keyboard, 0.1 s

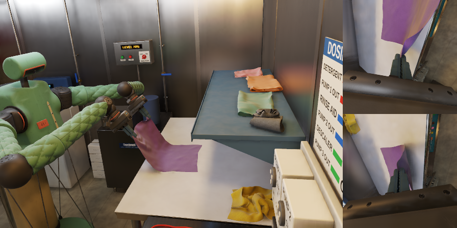R -229 559 1257, 60 79 -7, -79 61 9, 2. L -175 559 1508, 58 79 -18, -76 61 22, 2. Base. Camera 1646, -3 34 94, 100 8 0

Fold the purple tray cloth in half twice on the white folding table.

R> d3 r1 s1 x2 L> d3 r1 s1
